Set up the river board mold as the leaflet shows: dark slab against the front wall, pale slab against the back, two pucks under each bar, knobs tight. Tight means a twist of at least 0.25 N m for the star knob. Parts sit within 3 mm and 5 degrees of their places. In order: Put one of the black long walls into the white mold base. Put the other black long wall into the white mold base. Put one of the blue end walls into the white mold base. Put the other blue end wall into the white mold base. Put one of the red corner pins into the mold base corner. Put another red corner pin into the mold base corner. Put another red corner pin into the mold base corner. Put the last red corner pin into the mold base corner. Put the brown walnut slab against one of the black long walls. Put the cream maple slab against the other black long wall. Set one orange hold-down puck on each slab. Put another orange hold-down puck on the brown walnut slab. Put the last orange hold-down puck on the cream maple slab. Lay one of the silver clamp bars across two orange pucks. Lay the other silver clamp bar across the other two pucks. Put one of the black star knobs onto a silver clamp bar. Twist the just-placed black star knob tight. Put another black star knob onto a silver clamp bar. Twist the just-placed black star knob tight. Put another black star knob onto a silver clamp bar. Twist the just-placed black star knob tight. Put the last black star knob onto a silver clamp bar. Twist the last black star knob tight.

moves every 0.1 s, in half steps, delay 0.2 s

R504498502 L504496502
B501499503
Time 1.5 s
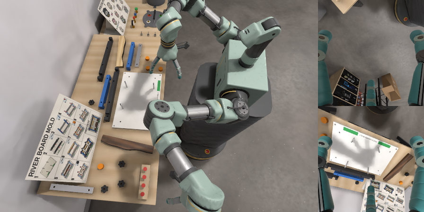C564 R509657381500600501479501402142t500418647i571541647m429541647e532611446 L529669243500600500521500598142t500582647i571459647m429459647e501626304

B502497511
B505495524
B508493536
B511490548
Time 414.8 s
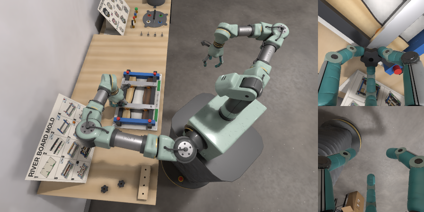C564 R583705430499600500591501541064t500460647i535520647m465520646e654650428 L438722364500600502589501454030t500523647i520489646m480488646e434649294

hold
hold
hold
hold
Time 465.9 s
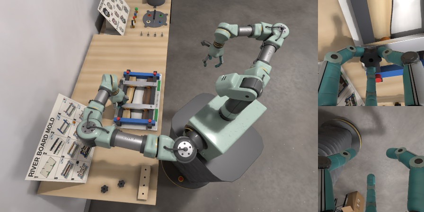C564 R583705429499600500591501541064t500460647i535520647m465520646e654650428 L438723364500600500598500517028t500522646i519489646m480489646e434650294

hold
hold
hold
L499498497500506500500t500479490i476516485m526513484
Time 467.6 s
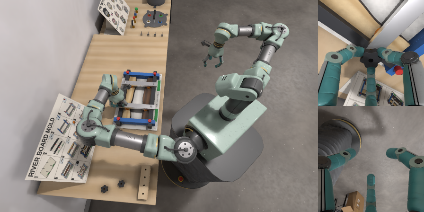C564 R583705429499600500591501541064t500460647i535520647m465520646e654650428 L438723364500600500590500455027t500521646i519489646m481489646e434648295

L499500497500532500500
L499500497500532500500
L499498497500532500500
L499498497500532500500
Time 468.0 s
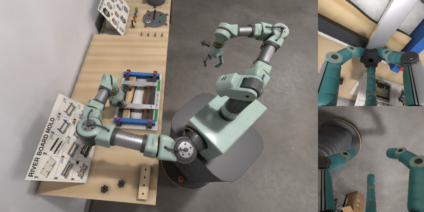C564 R583705430499600500591501541064t500460647i535520647m465520646e654650428 L438723364500600500582500442027t500521646i519489646m481490646e434648295

L499498497500526500500
hold
L499498497500508500500
hold
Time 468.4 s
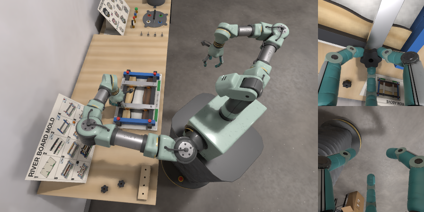C564 R583705429499600500591501541064t500460647i535520647m465520646e654650428 L438723364500600500571500429027t500521646i518489646m481490646e434647295

hold
Li467524472m538518471
L499498497500500500500t500476487i473519481m531514480
L499496497t500492496i490507495m512505495
L499496497502494501500t500501500i500499500m499500500
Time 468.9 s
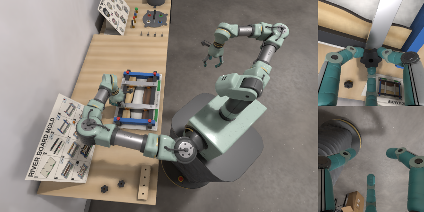C564 R583705429499600500591501541064t500460647i535520647m465520646e654650428 L438723364500600500569500427027t500521646i518489646m480490646e434647295

L500496496502458501500t500502500i501499500m498499500
L500496496500412500500t500502500i502498500m498498500
L500496496500376500500t500503500i503498500m497498500
L501496498500362500500t500508500i508496500m493496500
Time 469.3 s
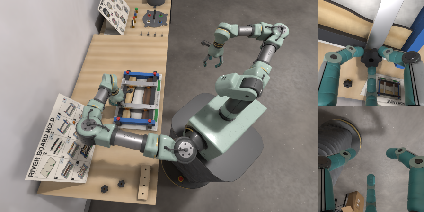C564 R583705430499600500591501541064t500460647i535520647m465520646e654650428 L438723364500600500570500429031t500524646i519488646m479490646e434647295

L501498498500358500500i508496500m494496500
L502498496500356500500t500505500
L502498496500356500500i502499500
L502498496500356500500m500499500
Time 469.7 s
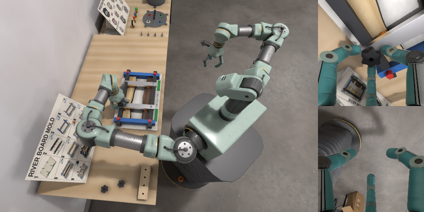C564 R583705429499600500591501541064t500460647i535520647m465520646e654650428 L438723364500600500600500497046t500531646i527484646m473486646e434650295

L502500496500358500500i499501500m500499500
L501498498502356501500
L501498498502356501500
L501498498500356500500
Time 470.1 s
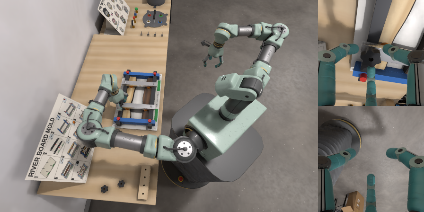C564 R583705429499600500591501541064t500460647i535520647m465520646e654650428 L438723364500600500570500571050t500533646i529483646m472484646e433653294

L501498498500358500500
L501498498500358500500
L501498498500356500500
L501498498500356500500
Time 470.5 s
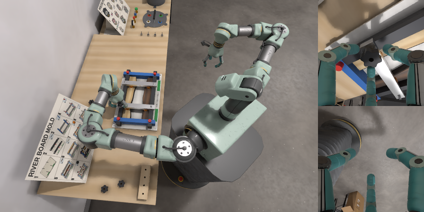C564 R583705429499600500591501541064t500460647i535520647m465520646e654650428 L438723364500600500496500600050t500533646i528484646m472484646e433656293

L501498498500356500500
L501496498500356500500
L502498496500356500500
L502498496500356500500
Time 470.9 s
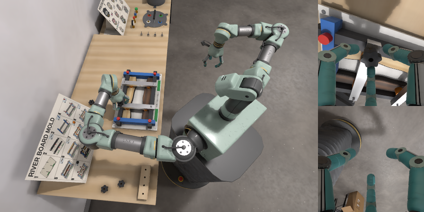C564 R583705429499600500591501541064t500460647i535520647m465520646e654650428 L437723364500600500424500565050t500533646i528484646m472484646e433660293

L500498496500358500500
L501498498500358500500
L499498497500358500500
L501498498500356500500
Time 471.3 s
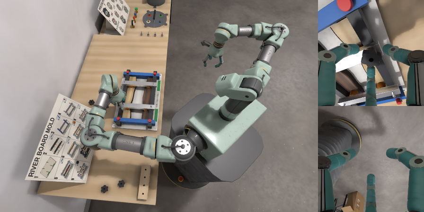C564 R583705429499600500591501541064t500460647i535520647m465520646e654650428 L437723364500600500400500498050t500533646i528484646m472484646e433665293

L499498497500356500500
L501498498500364500500
L499498497500402500500
hold
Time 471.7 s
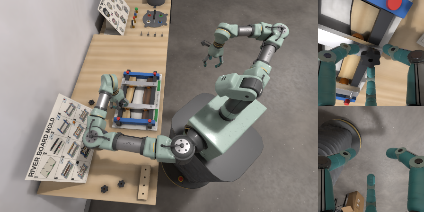C564 R583705429499600500591501541064t500460647i535520647m465520646e654650428 L437723364500600500441500419050t500533646i528484646m472484646e433669293

L501498498500482500500
hold
hold
hold
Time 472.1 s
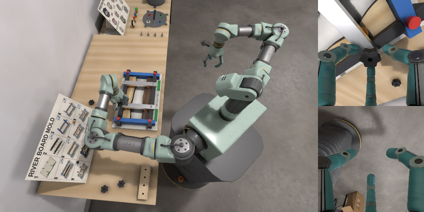C564 R583705429499600500591501541064t500460647i535520647m465520646e654650428 L437723363500600500480500402050t500533646i528484646m472484646e433672294

Lt500495500i496502500m504502500
hold
Lt500495500i496502500m504502500
Lt500495500i496502500m504502500
Lt500496500i496502500m504502500
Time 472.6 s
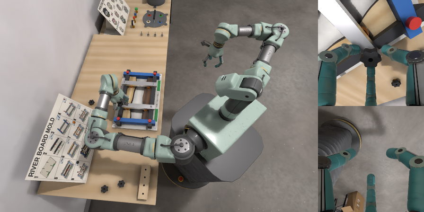C564 R583705429499600500591501541064t500460647i535520647m465520646e654650428 L437723364500600500480500402043t500529646i526485646m474485646e433672294

Lt500495500i496502500m504502500
Lt500496500i496503500m504502500
Lt500495500i496503500m504502500
Lt500499500i500501500m500501500
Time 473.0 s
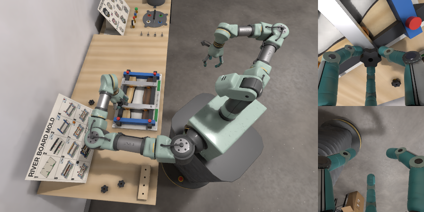C564 R583705429499600500591501541064t500460647i535520647m465520646e654650428 L437723364500600500480500402033t500524646i521487646m478487646e433672294

Lt500488494i485509492m515509492
Lt500476487i471517481m529517481
Lt500469480i463522470m537521470
Lt500472483i466520474m534520475
Lt500478488i472516481m527516482
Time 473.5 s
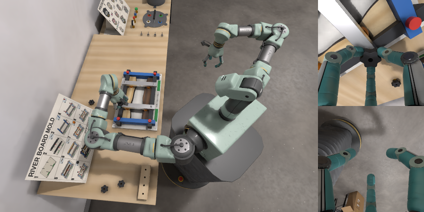C564 R583705429499600500591501541064t500460647i535520647m465520646e654650428 L437723363500600500480500402028t500521646i520488646m481489646e433672294

Lt500479489i473516483m526515483
hold
hold
L501494498
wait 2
L503494499500510500500
L503496499500520500500
L503496499500528500500
L503496499500530500500t500476487i470519479m530516480
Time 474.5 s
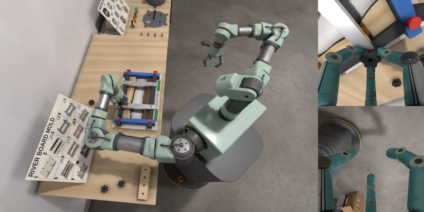C564 R583705429499600500591501541064t500460647i535520647m465520646e654650428 L437723363501600500478500403027t500521646i519488646m481489646e433672294

L501496498500530500500t500473484i468521475m534517475
L501496498500532500500t500470482i467524472m538518471
L500496500502532501500m539517471
L500496500502530501500m539516471
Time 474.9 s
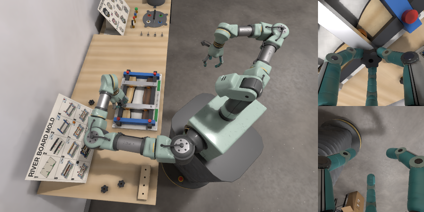C564 R583705429499600500591501541064t500460647i535520647m465520646e654650428 L438723363501600500462500407027t500521646i516487645m479492646e433671294

L500496500500526500500i469525473
L500496500500520500500
L500496500500516500500
L500496500500512500500i469526473m540515472
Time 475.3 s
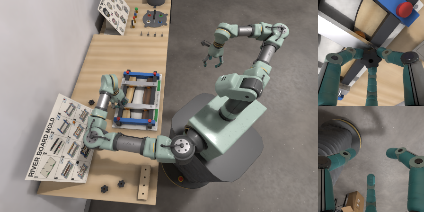C564 R583705429499600500591501541064t500460647i535520647m465520646e654650428 L438723363500600500448500414027t500521646i516487645m479492646e433670293

L500496500500512500500
L500496500500512500500
L500496500502512501500i470527472m540514471
L500496500502512501500
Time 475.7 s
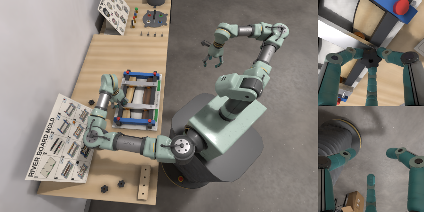C564 R583705429499600500591501541064t500460647i535520647m465520646e654650428 L438723363501600499444500417027t500521646i516487645m479491646e433669294

L500496500502512501500
L501498498500498500500
Li470528472m541513471
hold
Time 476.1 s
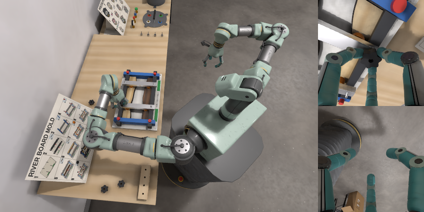C564 R583705429499600500591501541064t500460647i535520647m465520646e654650428 L438723363500600500439500421027t500521646i517487645m479491646e433669293

hold
hold
L501496498500508500500
L501496498500514500500
L501496498500518500500t499470482i470529472m541513471
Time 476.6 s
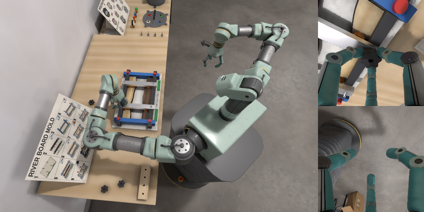C564 R583705429499600500591501541064t500460647i535520647m465520646e654650428 L438723363500600500442500419027t500521646i517487645m480491646e433669293

L501496498500520500500
L501496498500520500500
L501496498500520500500
L501496498500518500500
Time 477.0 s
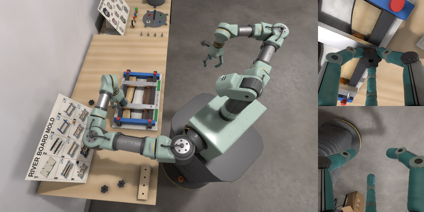C564 R583705429499600500591501541064t500460647i535520647m465520646e654650428 L437723363500600500435500424027t500521646i517487646m480491646e433669293

L501496498500514500500
L501498498500498500500t499470482i471530472m542512471
hold
hold
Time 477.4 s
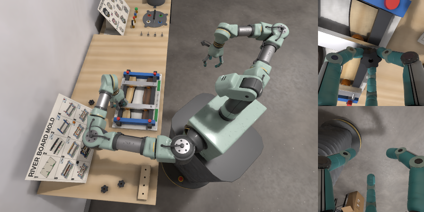C564 R583705429499600500591501541064t500460647i535520647m465520646e654650428 L437723363500600499430500429027t500521646i517487646m480491646e433668293

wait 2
Lt499478489i477523482m532510481
Lt500493497i493507496m510503496
Lt500501500i501500500m499500500
Lt500502500i502499500m499499500
Lt500503500i503499500m498498500
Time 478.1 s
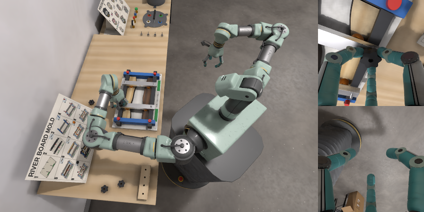C564 R583705429499600500591501541064t500460647i535520647m465520646e654650428 L437723363500600499432500426029t500522646i518487646m479490646e433668294

Lt500504500i504499500m498497500
Lt500512500i510495500m490493500
Lt500510500i509496500m492494500
hold
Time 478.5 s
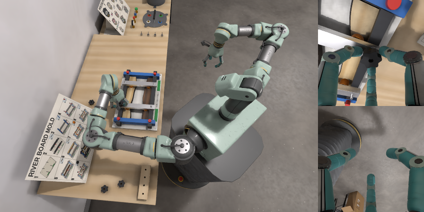C564 R583705429499600500591501541064t500460647i535520647m465520646e654650428 L437723364500600499432500427035t500525646i521486646m477488646e433668294

Li503499500
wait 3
Li501500500
hold
L500498496
hold
hold
